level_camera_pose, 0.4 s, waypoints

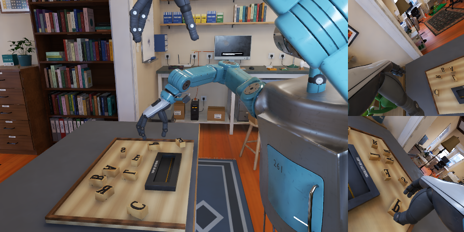R -79 348 896, 0 100 0, -97 0 -24, 57, tips 15 12 124, 21 84 125, 4 84 125. L -15 -3 536, 0 100 0, 96 0 28, 96, tips 15 12 123, 21 -106 124, 4 -106 125. Base. Camera 1280, 0 29 96, 100 1 0
R480587474500600500403500476057t500500500i500500500m500500500 L496499384500600500596500528096t500500500i500500500m500500500 B500500500

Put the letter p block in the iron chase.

R480594474500600500403500477058t500499499
